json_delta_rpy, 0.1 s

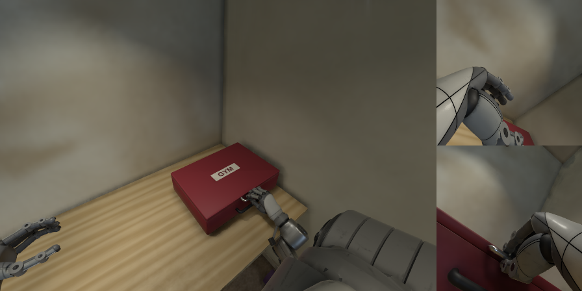R 435 -529 918, 90 -6 -42, 42 -3 91, 0, tips 17 42 133, 25 55 135, 7 56 134, -11 59 130. L 556 90 1169, -7 -100 0, -100 7 -3, 59, tips 12 -13 134, 25 -88 136, 7 -88 135, -11 -89 132. Base. Head -41 36. Camera 120 -58 1599, 61 -54 -58, -66 -75 0

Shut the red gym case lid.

{"right": {"position": {"x": -0.1, "y": 0.1, "z": -1.7}}}
